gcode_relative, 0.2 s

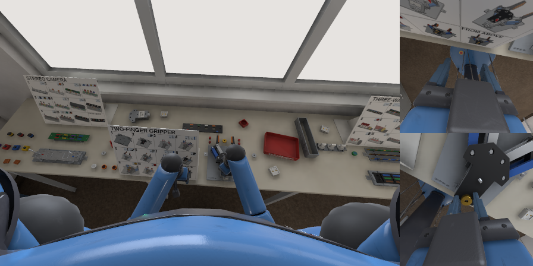R 359 -128 77, 0 0 -100, 66 -75 0, 32. L 305 107 101, 0 0 -100, -5 -100 0, 72. Base. Camera 98 2 886, 51 1 -86, 2 -100 0

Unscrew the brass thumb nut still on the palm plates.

T1 G91 G1 X0.6 Y-0.1 Z-0.3 A0.0 B0.0 C-25.5 S31.8
